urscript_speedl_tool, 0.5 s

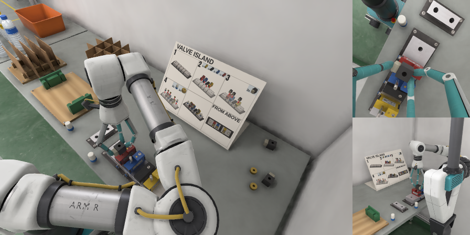R -169 578 385, -1 100 -1, 65 2 76, 32, tips 0 -48 200, 9 4 200, -9 4 200. Base. Camera 696, 2 75 66, 100 -2 0

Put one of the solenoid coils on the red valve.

speedl(in_tool([-0.001, -0.001, 0.020, 0.00, 0.00, 0.00]), a=5)
rq_move(230)
set_thumb([0.000, 0.000, 0.000])
set_index([0.000, 0.000, 0.000])
set_middle([0.000, 0.000, 0.000])
set_base([0.000, 0.000, 0.000])
